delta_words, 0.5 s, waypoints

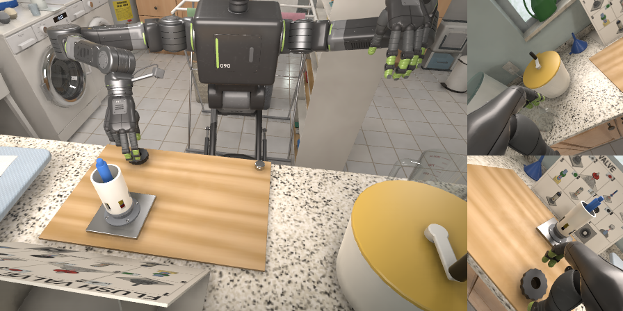R -264 495 563, 0 100 0, 14 0 -99, 70, tips 15 4 125, 23 89 126, 6 89 126, -10 40 66, -22 39 60. L 325 248 573, 0 100 0, 3 0 100, 96, tips 15 12 123, 21 -106 124, 4 -106 125, -13 -107 122, -28 -104 102. Camera 555, 1 68 73, 100 -1 0

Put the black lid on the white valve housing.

R left 1 down 22 tipaway 0 close 8t500504500i500498500m501497500r500500499l500500500 L right 0 tipaway 0
